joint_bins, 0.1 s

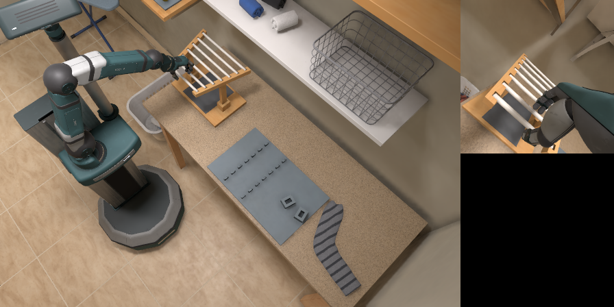R joints -90 10 114 19 1, 40 523 289, -1 0 -100, 0 100 0, 44, tips 15 18 124, 21 77 126, 4 77 126. Torso joints 713. Base. Camera 913 70 1531, -32 26 -91, 67 74 -3

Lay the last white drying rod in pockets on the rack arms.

128 122 130 133 126 255 128 125 127 128 128 128 128 131 128 128 128 128 128
